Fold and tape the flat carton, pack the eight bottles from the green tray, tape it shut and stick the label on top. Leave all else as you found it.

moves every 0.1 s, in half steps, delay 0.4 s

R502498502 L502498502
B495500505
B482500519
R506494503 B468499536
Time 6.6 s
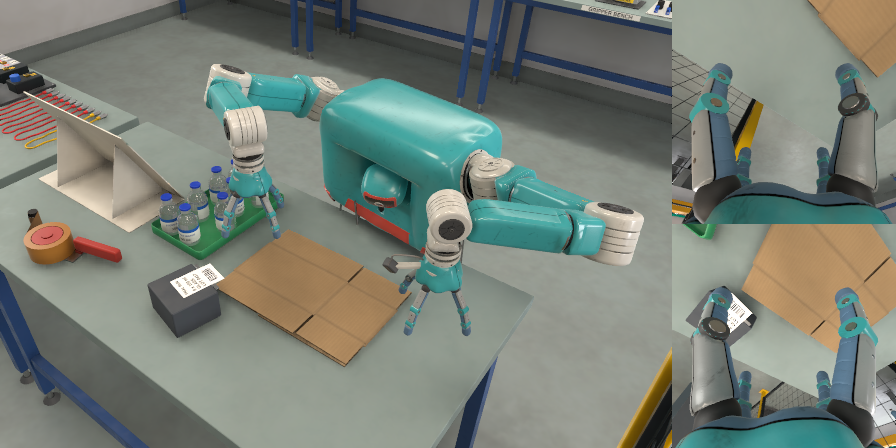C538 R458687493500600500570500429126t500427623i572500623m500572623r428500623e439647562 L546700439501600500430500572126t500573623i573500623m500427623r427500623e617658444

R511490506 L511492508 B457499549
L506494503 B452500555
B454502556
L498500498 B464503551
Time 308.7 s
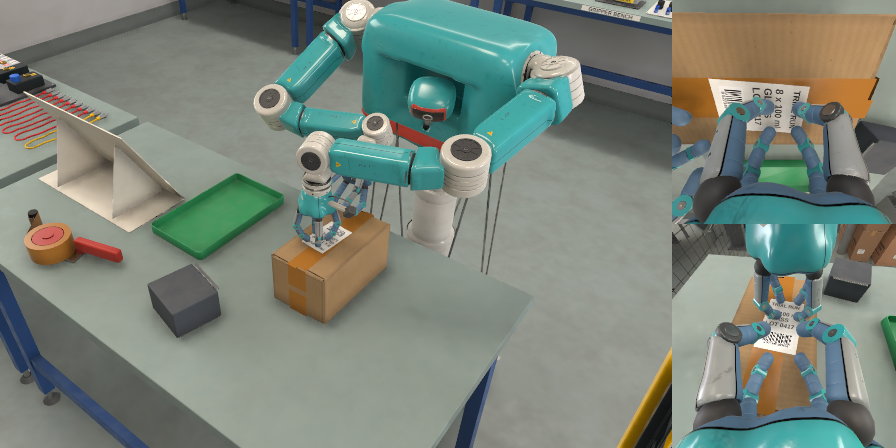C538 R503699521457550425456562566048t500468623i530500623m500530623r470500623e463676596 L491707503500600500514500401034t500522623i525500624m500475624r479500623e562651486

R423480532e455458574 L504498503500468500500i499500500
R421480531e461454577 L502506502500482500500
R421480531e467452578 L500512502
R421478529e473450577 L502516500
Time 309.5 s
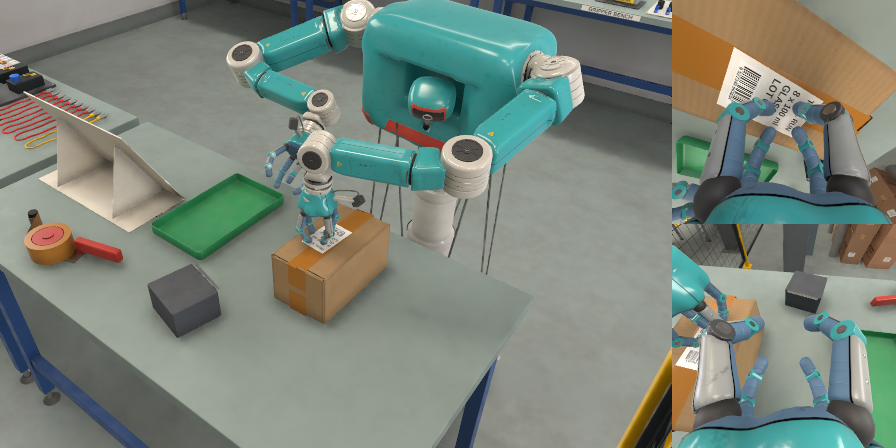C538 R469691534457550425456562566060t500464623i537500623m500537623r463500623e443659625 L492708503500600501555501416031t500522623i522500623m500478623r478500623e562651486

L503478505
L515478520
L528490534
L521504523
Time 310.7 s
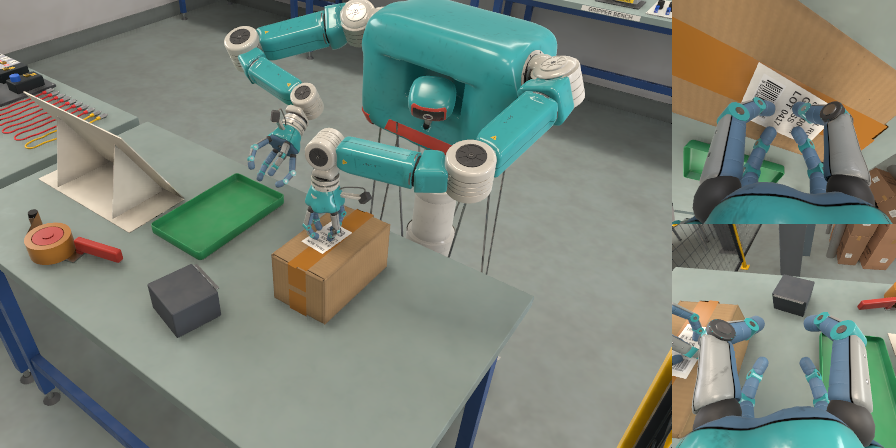C538 R461689538457550425456562566060t500464623i537500623m500537623r463500623e441652635 L496709508500600500555500416030t500522623i522500623m500478623r478500623e564653485

L528490534
L521504525
L507514509
L502516500
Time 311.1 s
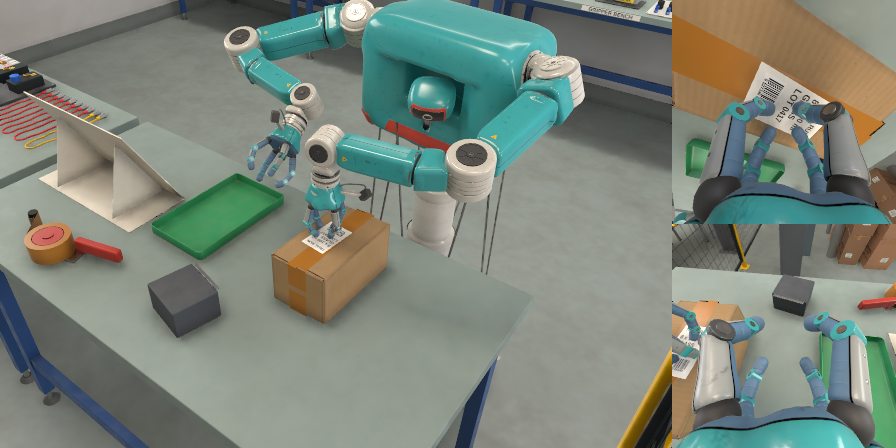C538 R461689537457550425456562566060t500464623i537500623m500537623r463500623e441652635 L496707509500600500555500416031t500522623i522500623m500478623r478500623e564652485

L502514500
L502508500
hold
hold
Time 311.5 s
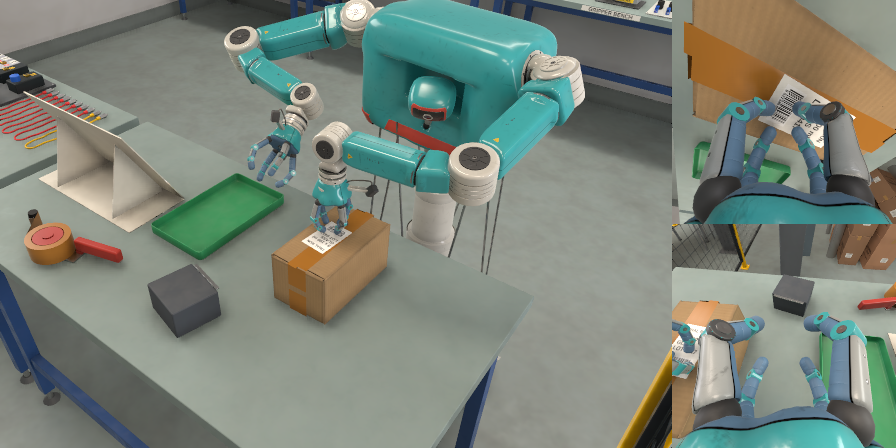C538 R461689537457550425456562566060t500464623i537500623m500537623r463500623e441652635 L499708513500600500554500416031t500522623i522500623m500478623r478500623e565654484

L502472500t500506500i505500500m500495500r495500500
L506438497t500516500i515500500m500485500r485500500
L523424483i515500500m500485500r485500500
L545434468t500509500i510500500m500490500r490500500
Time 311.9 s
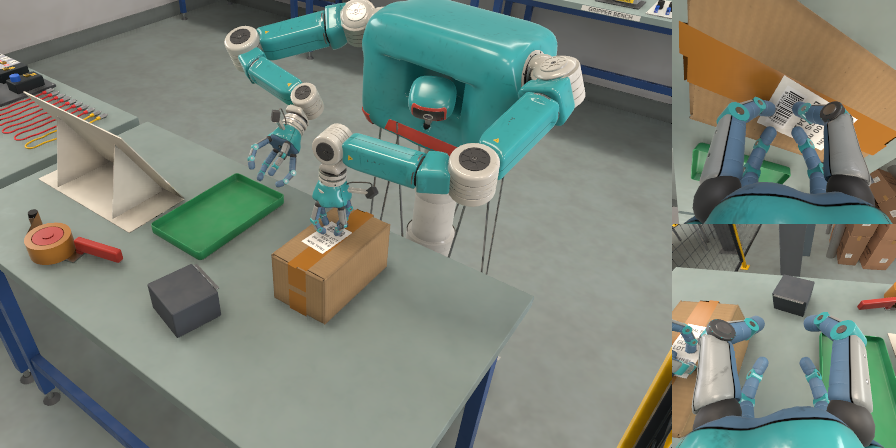C538 R461689538457550425456562566060t500464623i537500623m500537623r463500623e441652635 L499709513500600500554500416030t500522623i522500623m500478623r478500623e566654484

L566444451
L577452438
L584454435
L586454435e588474452
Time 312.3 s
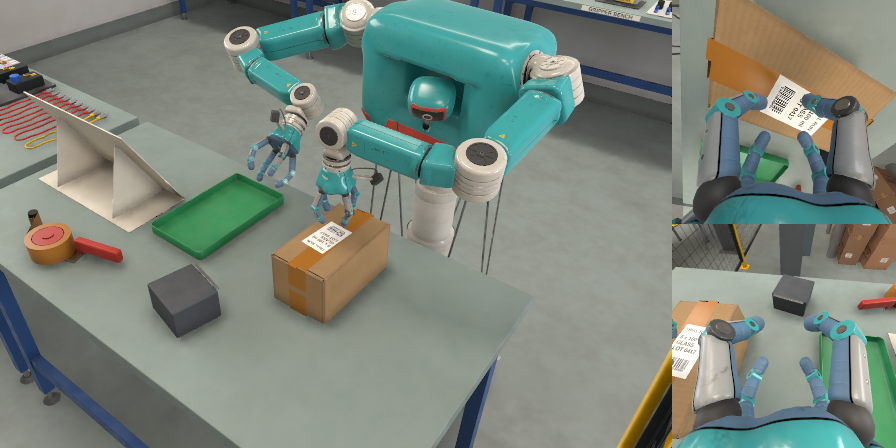C538 R461689538457550425456562566060t500464623i537500623m500537623r463500623e441652635 L501699511500600500555500416054t500534623i533500623m500467623r468500623e567650481

L581456439e582470461
L572460446
L547474464
L523486483
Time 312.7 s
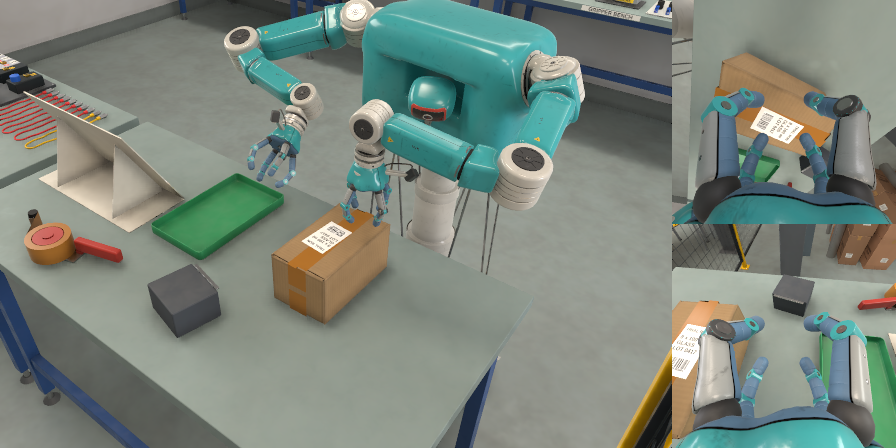C538 R461689537457550425456562566060t500464623i537500623m500537623r463500623e441652635 L520687497499600500555500416060t500537623i537500623m500463623r464500623e583645469

hold
hold
hold
hold
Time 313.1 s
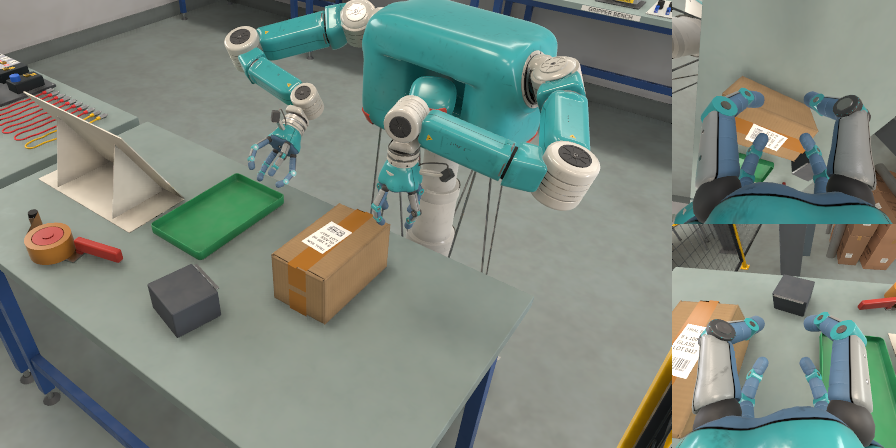C538 R461689537457550425456562566060t500464623i537500623m500537623r463500623e441652635 L532680487500600500555500416060t500537623i537500623m500463623r463500623e599640462

hold
hold
hold
hold
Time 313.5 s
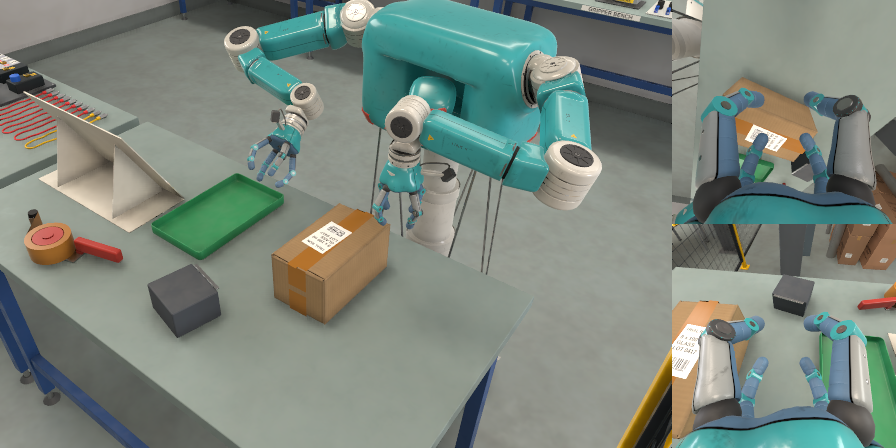C538 R461689537457550425456562566060t500464623i537500623m500537623r463500623e441652635 L533680486500600500554500416060t500537623i537500623m500463623r463500623e599640462

hold
hold
hold
hold
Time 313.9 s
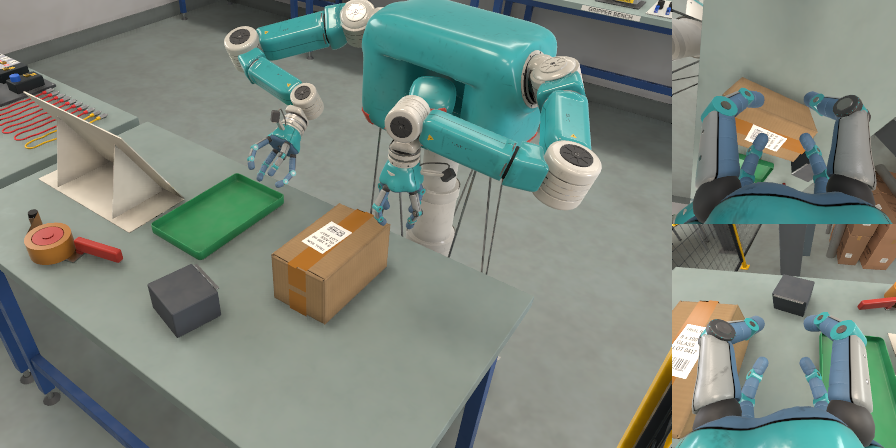C538 R461689537457550425456562566060t500464623i537500623m500537623r463500623e441652635 L533680486500600500555500416060t500537623i537500623m500463623r463500623e599640462

done
